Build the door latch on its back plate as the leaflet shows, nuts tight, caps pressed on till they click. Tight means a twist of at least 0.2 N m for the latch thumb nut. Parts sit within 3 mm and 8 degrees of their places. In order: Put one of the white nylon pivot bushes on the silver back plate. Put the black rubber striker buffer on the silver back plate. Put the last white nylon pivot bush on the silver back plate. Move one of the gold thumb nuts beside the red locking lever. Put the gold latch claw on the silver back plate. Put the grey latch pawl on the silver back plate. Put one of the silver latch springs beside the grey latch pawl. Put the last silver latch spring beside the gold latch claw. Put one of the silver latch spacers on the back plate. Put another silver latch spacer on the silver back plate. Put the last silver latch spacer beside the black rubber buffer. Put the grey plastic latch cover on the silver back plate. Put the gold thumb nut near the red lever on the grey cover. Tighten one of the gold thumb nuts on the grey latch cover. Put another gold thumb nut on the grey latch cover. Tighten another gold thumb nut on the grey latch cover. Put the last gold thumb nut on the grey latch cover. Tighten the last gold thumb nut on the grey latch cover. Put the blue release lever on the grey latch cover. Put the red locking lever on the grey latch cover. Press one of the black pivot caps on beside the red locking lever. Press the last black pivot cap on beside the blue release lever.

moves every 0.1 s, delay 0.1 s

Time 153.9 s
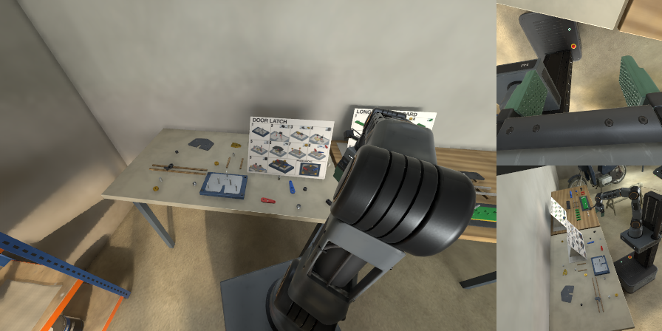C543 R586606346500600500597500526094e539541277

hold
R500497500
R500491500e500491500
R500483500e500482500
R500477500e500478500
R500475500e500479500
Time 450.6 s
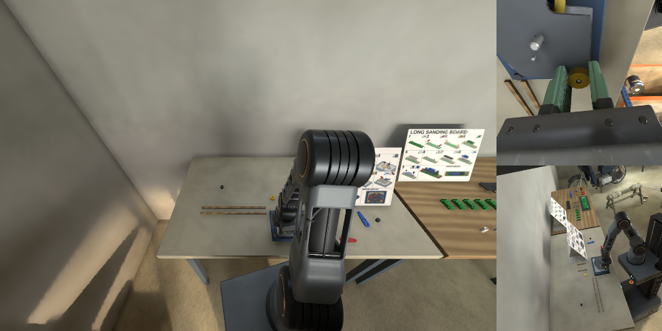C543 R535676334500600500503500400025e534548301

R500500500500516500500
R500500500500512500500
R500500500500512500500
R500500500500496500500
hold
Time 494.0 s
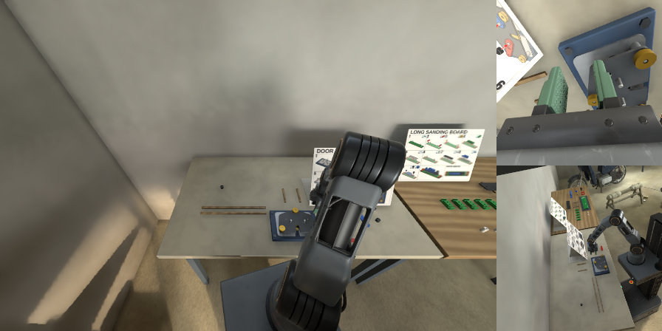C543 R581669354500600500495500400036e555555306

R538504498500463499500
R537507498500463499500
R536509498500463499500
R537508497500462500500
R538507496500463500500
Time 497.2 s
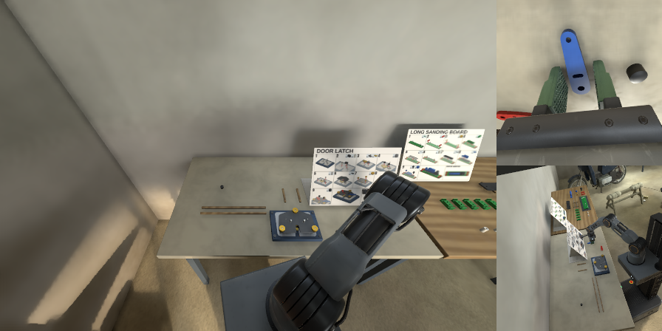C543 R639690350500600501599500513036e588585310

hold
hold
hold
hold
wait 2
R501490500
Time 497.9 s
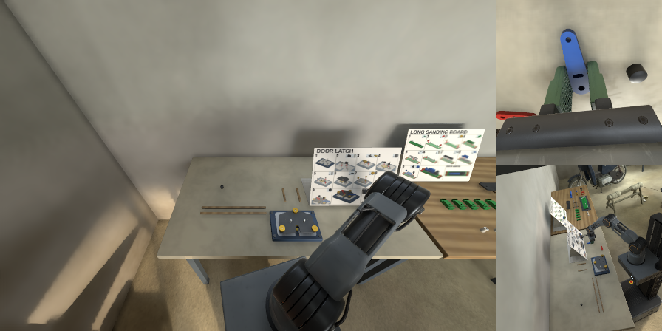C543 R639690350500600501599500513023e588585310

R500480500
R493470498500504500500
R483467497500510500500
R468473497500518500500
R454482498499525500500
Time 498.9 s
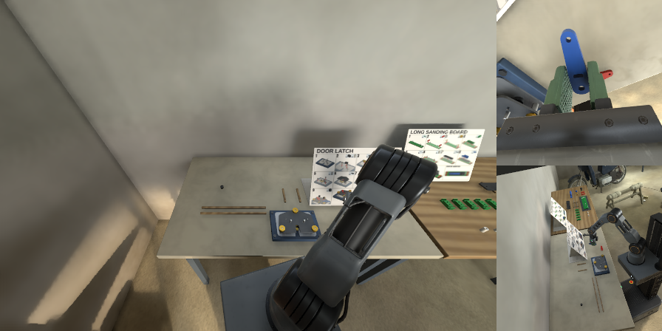C543 R606670347501600500587500451023e565557304

R447497497500528500500
R447499498500527501500
R448500498500525501500
R453500498500517501500
R461499498500508501500
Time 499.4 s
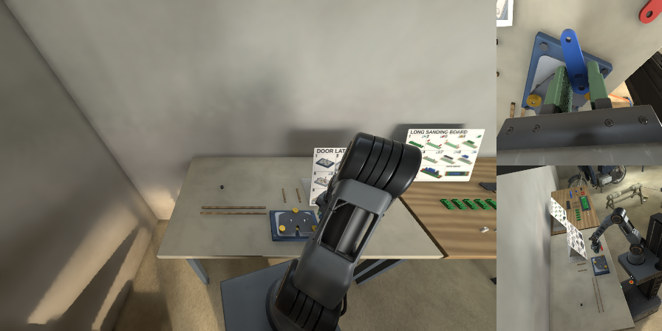C543 R577669345501600500553499416023e551550302

R472501498500503500500
R482504499500501500500
R491506500
R497507501
hold
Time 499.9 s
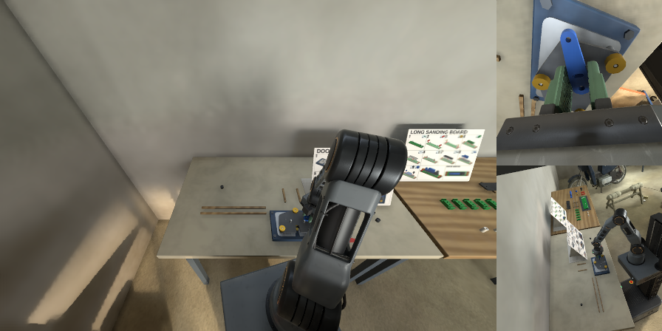C543 R566671345501600500549499413023e547550303

hold
hold
R500500500
hold
R499502499
R498504499
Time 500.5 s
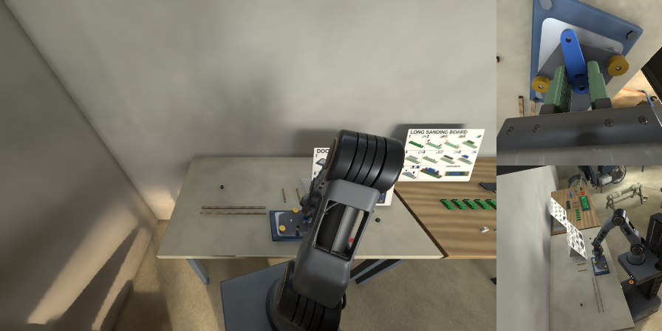C543 R565672345501600500549500413023e547550303

R499505500
R500505500
R500505500
R500506500
R500506500
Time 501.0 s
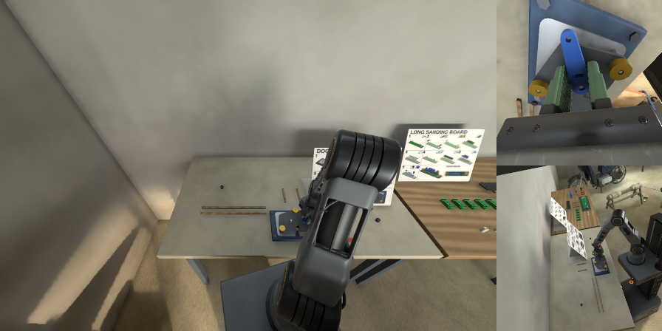C543 R565675345500600500549500413023e548552305

R499505500
R499505500
R500505500
R500504500
hold
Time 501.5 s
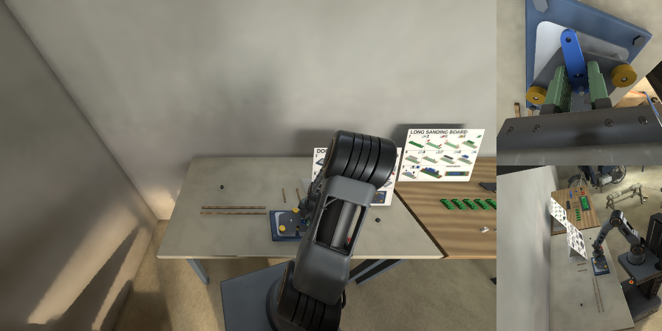C543 R565677345500600500549500413023e549553307

hold
R500500500500500500514
R500500500500500500507
hold
hold
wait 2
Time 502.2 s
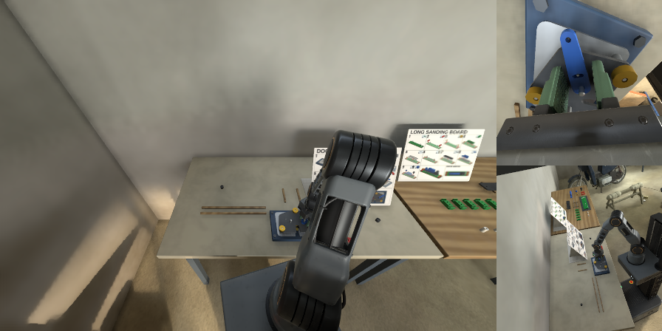C543 R565677345500600500549500413034e549553307

hold
hold
R500497500
R500488499
R504481497500502500506
R514481494500505500500
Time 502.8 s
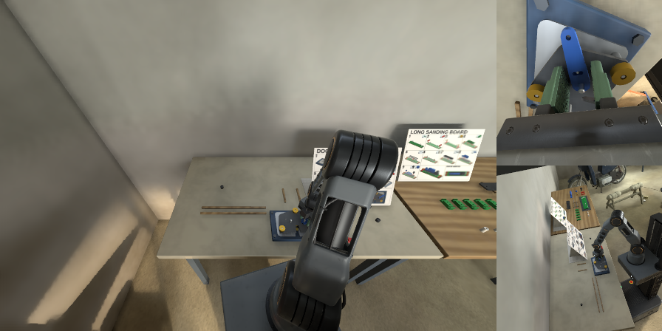C543 R565674344500600500549500413030e548551303

R525485491500510500500
R534493488500514500500
R539500485500517500500
R539504485500518500500
R538508485500518500500
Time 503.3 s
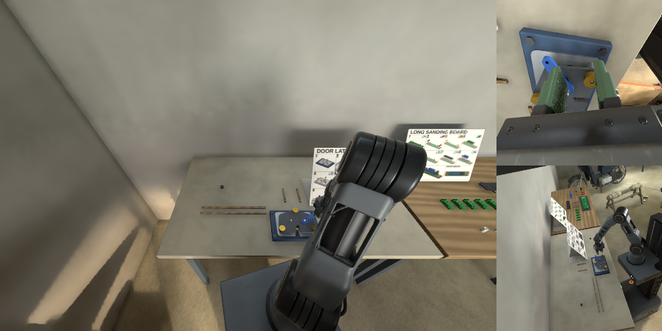C543 R581669338500600500527500404036e555550298

R536513484499518500500
R536518485499518499500
R536521486500517499500
R532523488500514499500
R524524490500508499500
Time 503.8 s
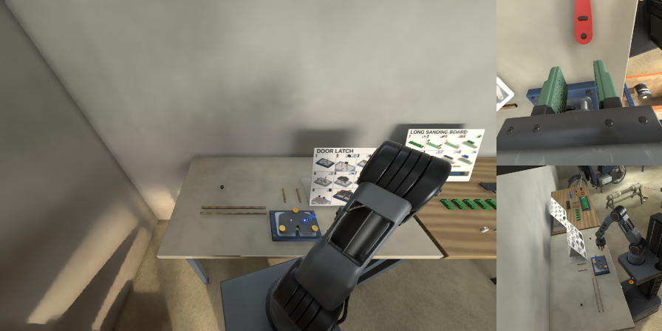C543 R601678330500600500494500400036e569558300

R515521494
R508515498
R502509500500500500500
R500504500
hold
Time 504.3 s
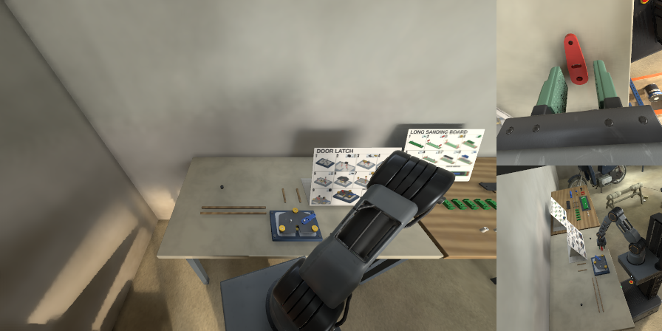C543 R607686328500600500490500401036e575563302

hold
hold
R500502501
R500505502
R500506502
R500506501
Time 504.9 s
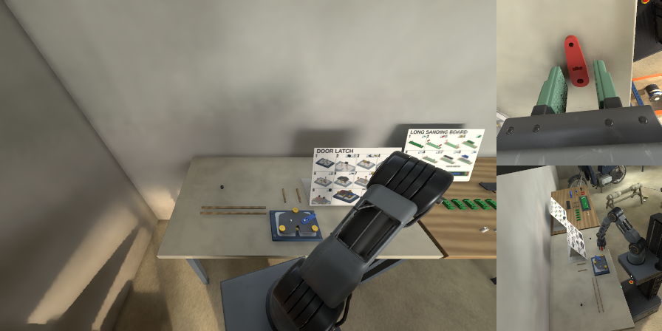C543 R607688328500600500490500401036e575564303

R500505500
R500504500
hold
hold
R499500500500500500464
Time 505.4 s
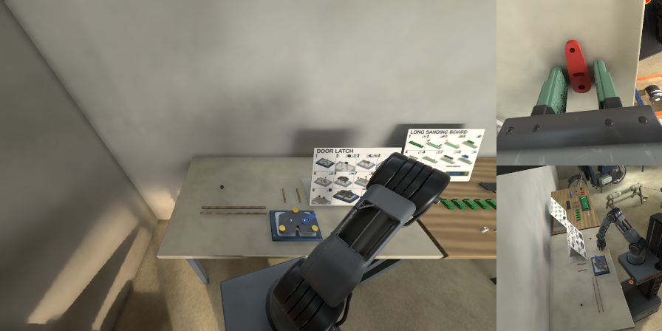C543 R607690328500600500490500401036e576565303

hold
R500500500
hold
hold
hold
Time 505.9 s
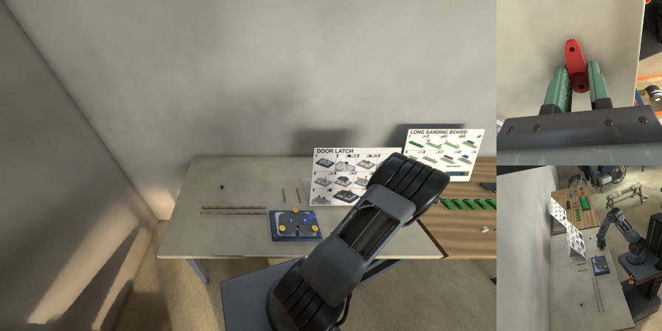C543 R607690328500600500490500401023e576565303

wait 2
R500490500
R500479500500499500500
R499469501500491500500
R498463501500482500500
R493467502500473500500
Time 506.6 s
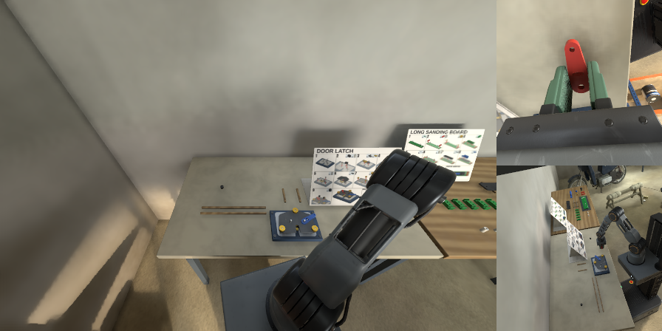C543 R607679329500600500499500400023e570557298

R487476503500467500500
R481485505499464500500
R476492505499464500500
R474496506500464500500
R472499507500464501500
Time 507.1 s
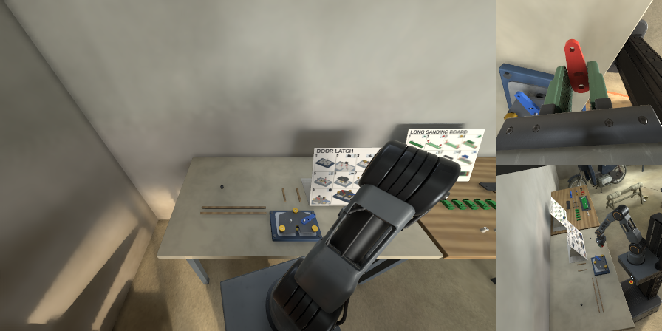C543 R597669331501600500560499420023e560551296

R471500508500464501500
R471501507500464500500
R472500506500464500500
R473500505500464501500
R473500507500464501500
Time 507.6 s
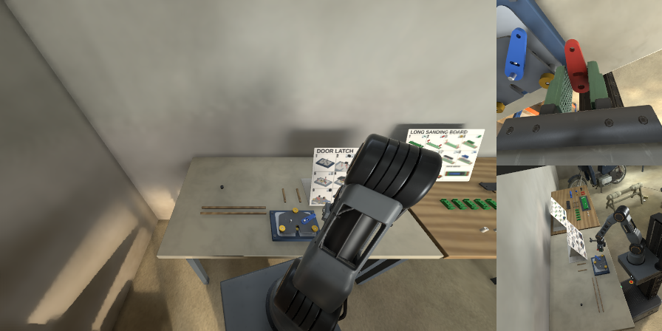C543 R582669334501600500597499477023e553549297

R474499508500464500500
R474499508500463500500
R474499507500464500500
R474500507500464501500
R474501508500464501500
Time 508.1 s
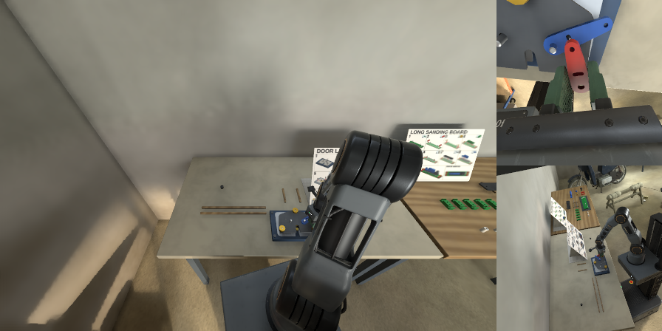C543 R567669338501600500589499545023e546548298

R473502509500464500500
R471502508501466500500
R467500508501476501500
R466499507500488501500
R473501505500495500500
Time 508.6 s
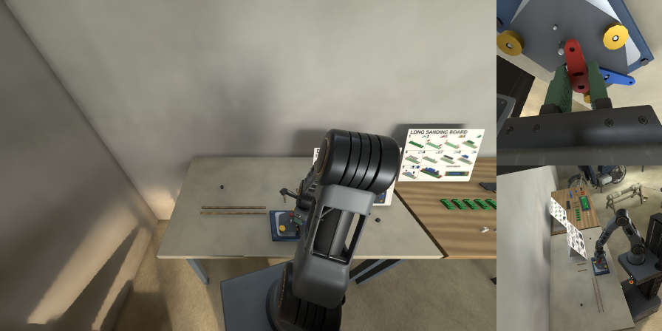C543 R550670343500600501551499586023e539547300

R483503503
R492504502
R497505501
hold
hold
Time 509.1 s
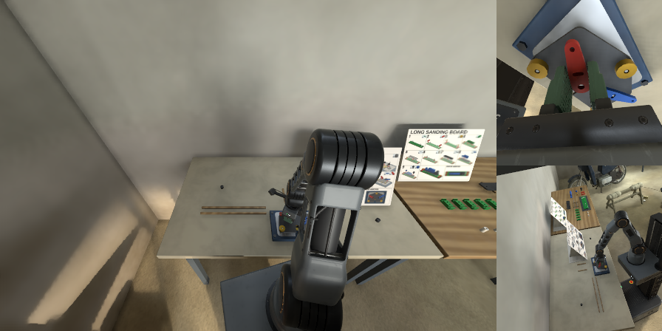C543 R544672344500600501549499587023e537548302

hold
R500501500
R500502501
R499503501
R499505500
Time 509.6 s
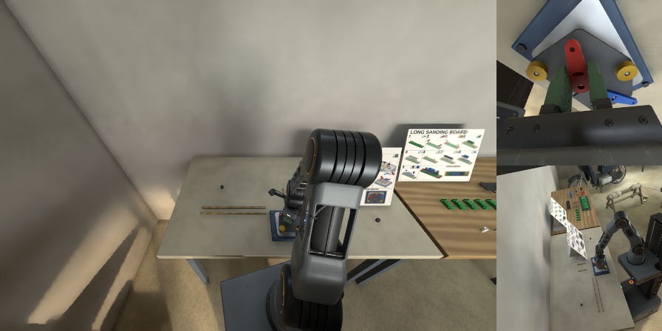C543 R544672345500600501549499587023e537549303

R500506500
R501506500
R500506500
R500505500
R500505500
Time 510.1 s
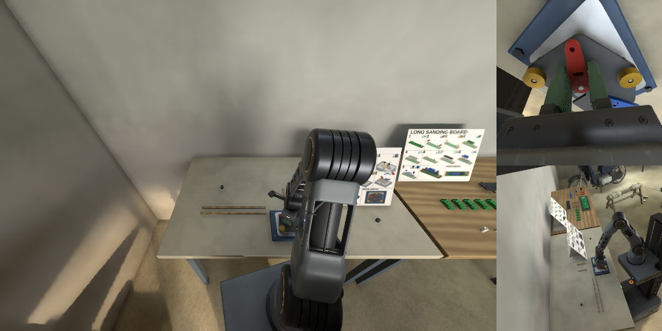C543 R544676344500600501549499587023e538550306

R500506500
R500505500
hold
hold
R500501500500501500515
R500501500500501500506
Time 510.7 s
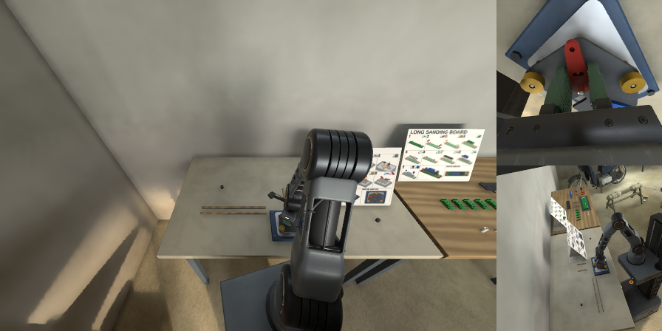C543 R544677344500600501549499587023e538551307

hold
hold
hold
hold
R500498499
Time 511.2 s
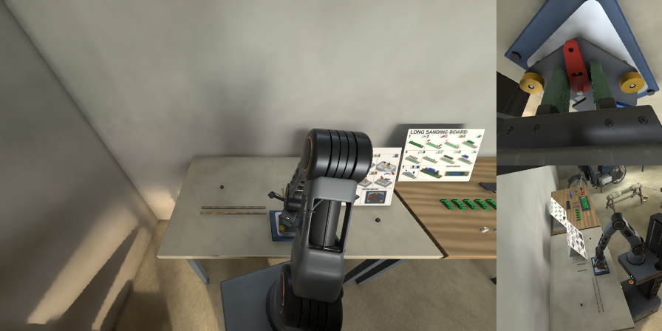C543 R544677345500600501550499587029e538551307

R500489499
R497481502500500500503
R488478507
R478481515500502500500
R468491522500506500500
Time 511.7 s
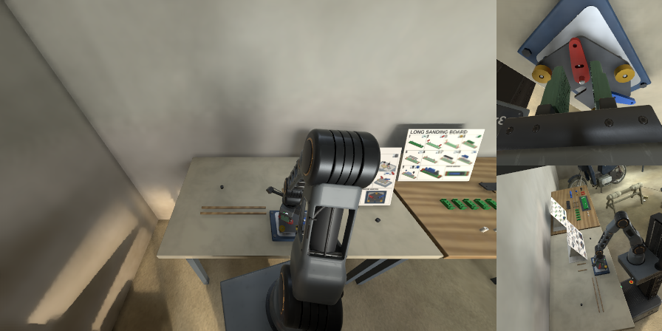C543 R539668348500600501551499586032e534548301

R461499526500508501500
R460502529500509501500
R461503529500510500500
R460504529500510500500
R459506530500510501500
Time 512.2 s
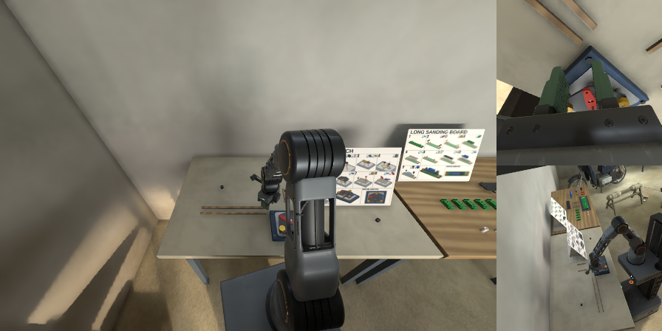C543 R517669363501600500565499576032e525553310

R458508531500510501500
R458509531500510500500
R460510531500509500500
R461509531501509501500
R460508531501510501500
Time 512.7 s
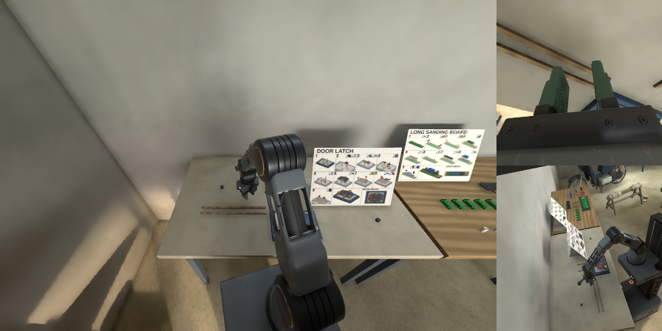C543 R494674380500600500578500563032e513565322

R459508531500510500500
R458509530500510500500
R458509528501509501500
R458509527501508501500
R462510525500506500500
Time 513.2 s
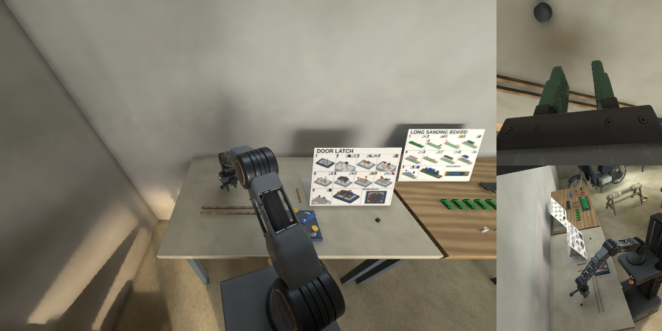C543 R471678396500600500588500548032e501584330

R472512521
R483512515501501501500
R492510508
R497507502
R499504500
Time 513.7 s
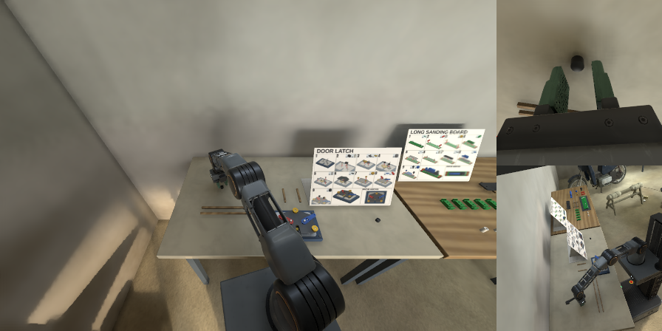C543 R462683402500600500589500545032e497597334

hold
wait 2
R500502501
R500504500
R499506500
R499506500
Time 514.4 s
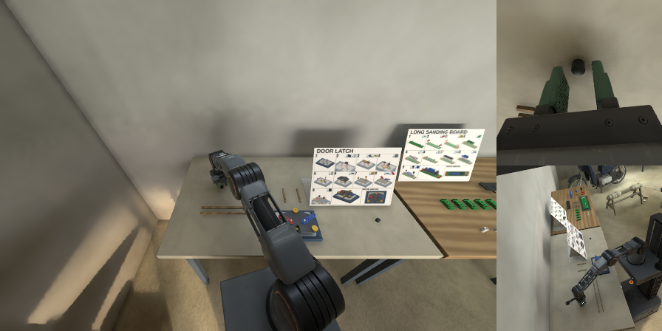C543 R462685402500600500589500545032e497599334

R500506500
R500506500
R500506500
R500505500
R500504500
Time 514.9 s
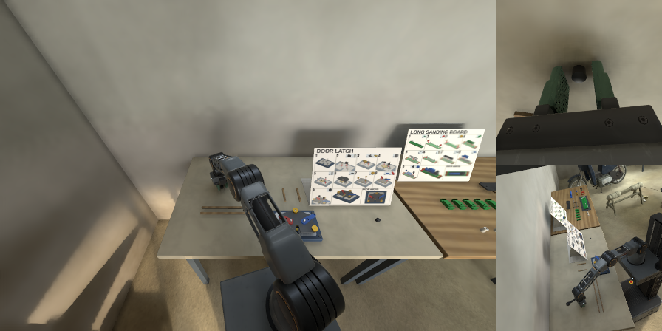C543 R462688402500600500589500545032e496601335

hold
hold
R500500500500500500468
hold
hold
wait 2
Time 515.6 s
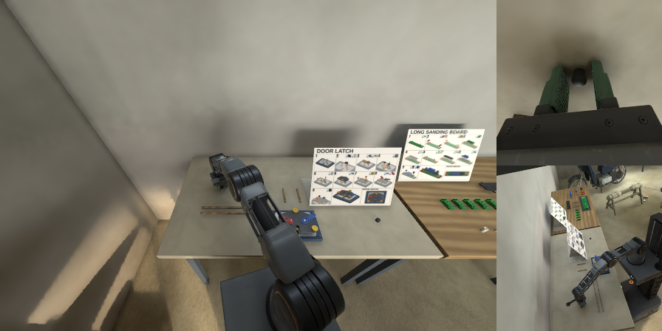C543 R462689402500600500589500545023e496601335

hold
hold
hold
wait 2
R500490500
R501479498
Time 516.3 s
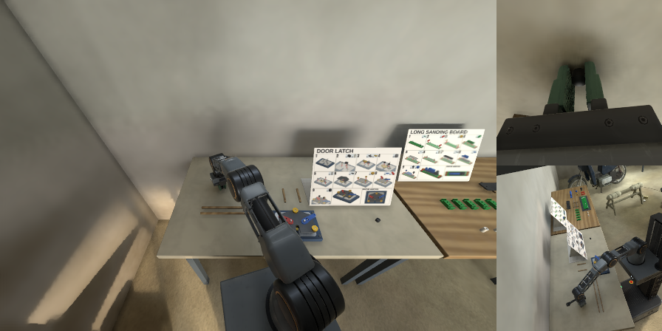C543 R462688402500600500589500545017e497600334

R511473491
R522474483500501500500
R533479476499502500500
R539487471499503500500
R542491470500504500500
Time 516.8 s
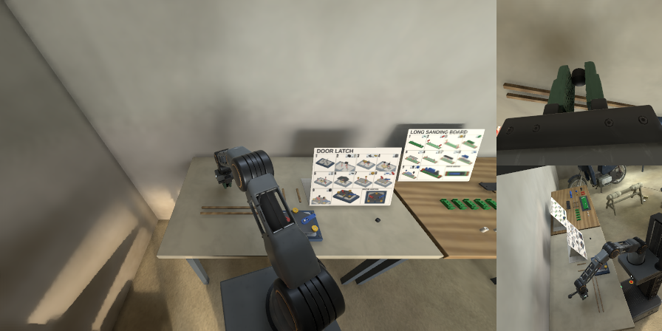C543 R475676392499600501590500543017e504578328

R544492470500505499500
R544492470499504499500
R543492470499504500500
R544491470499504500500
R545490469500504499500
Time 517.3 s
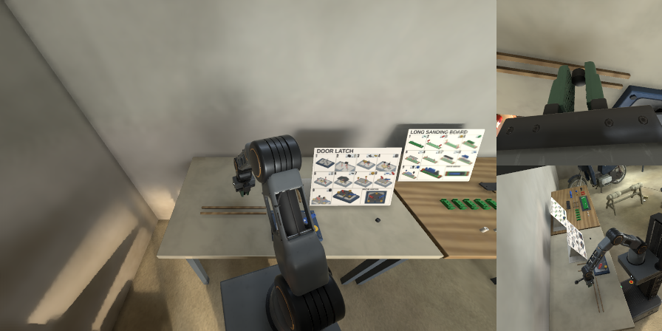C543 R499671376499600500593500536017e516561318

R546493471500505499500
R546496472499505500500
R545497472499504500500
R543498471500504499500
R543499471500504499500
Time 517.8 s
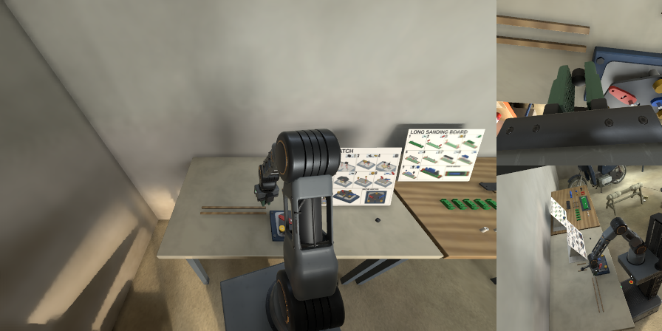C543 R523668359500600501596500528017e528551308

R544500472499504500500
R542500474
R536500475500501499500
R527501480
R518502487
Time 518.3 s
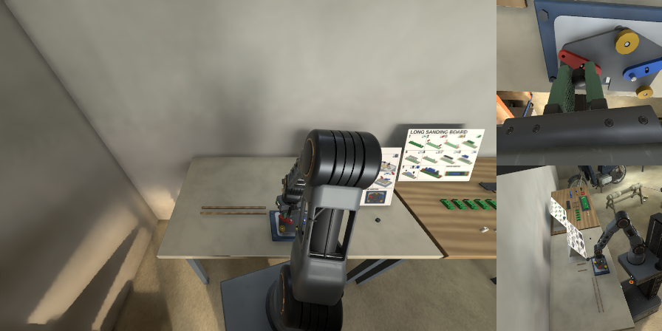C543 R543668346500600501597500524017e537547300

R511504493
R505505497
R502503499
hold
R500500500
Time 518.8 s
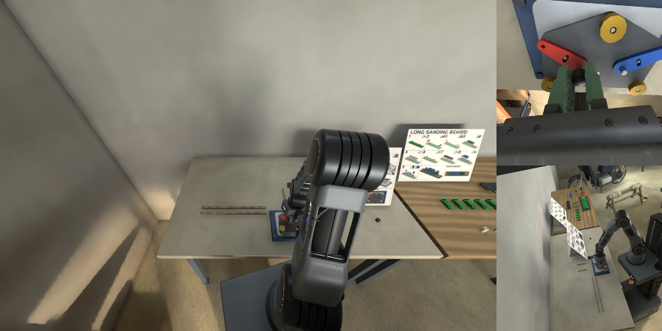C543 R546670343500600500597500524017e538548300

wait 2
R500503499
R500505498
R500506499
R500506500
R500506500
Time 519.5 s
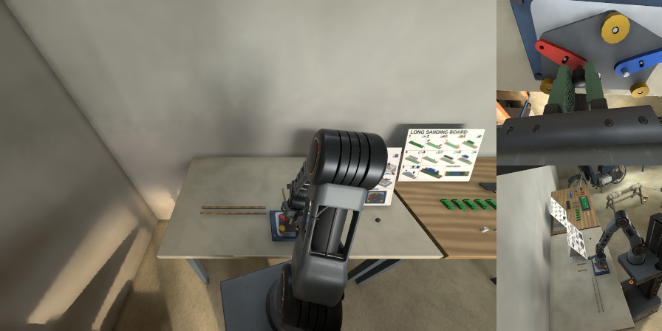C543 R546672343500600500597500524017e538549302

R499506500
R499506500
R499506499
R499506499
R499506499
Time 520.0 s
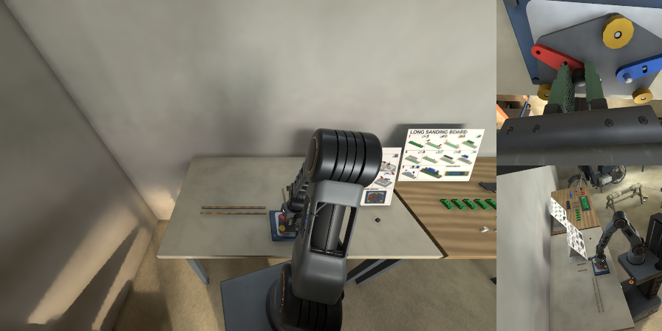C543 R546675343500600501597499524017e539550304

R500500500500500500500
R499500500
hold
hold
hold
